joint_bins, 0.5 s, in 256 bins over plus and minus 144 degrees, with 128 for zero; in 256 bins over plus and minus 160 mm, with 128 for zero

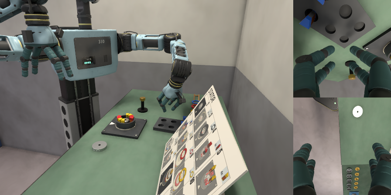R joints 109 78 -75 123 113 -115 23, 341 -304 320, 0 0 -100, 88 47 0, 112, tips 19 -66 131, 19 66 131, -19 66 131, -19 -66 131. L joints 93 29 -107 81 107 -97 118, 448 165 98, -38 16 -91, -39 -92 0, 28, tips 18 22 131, 19 -22 131, -19 -22 131, -19 22 131. Torso joints 728. Base. Camera 948 -501 451, -65 68 -35, 72 69 0

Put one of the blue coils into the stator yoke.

128 128 128 128 128 128 128 255 128 128 128 128 128 128 128 128 128 128 128 128 125 131 130 118 133 133 145 63 128 128 128 128 128 128 128 128 128 128 128 128 128 128 128 128
